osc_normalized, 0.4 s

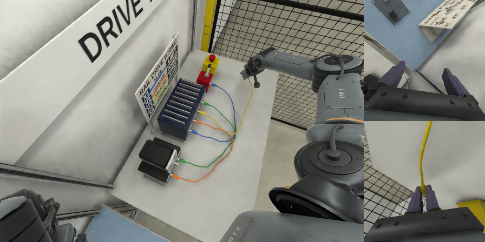R 394 -820 87, 22 -50 -83, 40 83 -39, 14. L 310 216 406, -10 46 -89, 53 77 34, 94. Base. Head -46 63. Camera 204 -45 807, 32 -33 -89, -72 -70 0

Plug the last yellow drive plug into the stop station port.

[0.426, 0.143, 0.030, -0.395, 0.079, 0.651, 1.00, 0.000, 0.000, 0.000, 0.000, 0.000, 0.000, -1.00, 0.000, 0.000, 0.000, 0.000, 0.000]
